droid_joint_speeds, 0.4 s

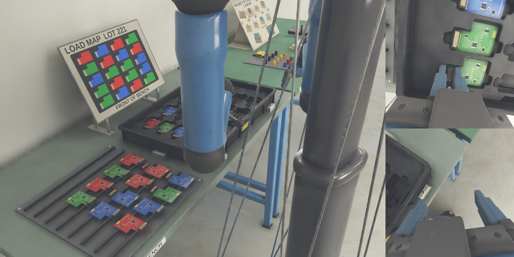R joints 51 -11 121 10 -86 -23, 341 -474 114, 39 -20 -90, -45 -89 0, 94. L joints -49 -9 109 -14 -94 66, 331 8 45, 24 8 -97, 32 -95 0, 17. Torso joints 799. Base. Camera -479 665 729, 69 -51 -51, -62 -79 -4

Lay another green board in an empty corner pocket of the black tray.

[0.00, 0.00, 0.00, 0.00, 0.00, 0.00, 0.00, 0.01, 0.00, 0.12, 0.00, -0.12, -0.04, 0.74, 0.000, 0.000, 0.000, 0.000]
